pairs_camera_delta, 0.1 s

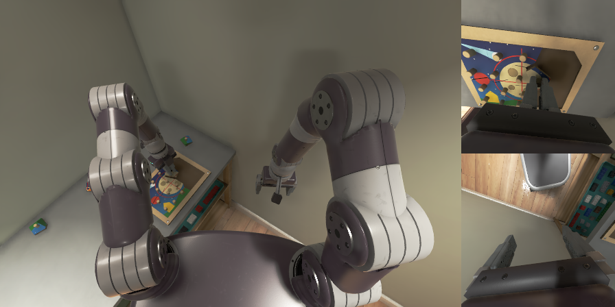R 146 127 734, 0 56 83, -100 -5 3, 94. L -257 73 911, 12 63 77, 62 -65 44, 11. Base. Camera 1602, 0 -56 -83

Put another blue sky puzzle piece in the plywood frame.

R: position x=+0 y=+0 z=+0 rotation rx=+0.1 ry=+0.0 rz=+0.0 | L: position x=+0 y=+0 z=+1 grip=-10 | base forward=+0 left=+0 turn_left=+0.0
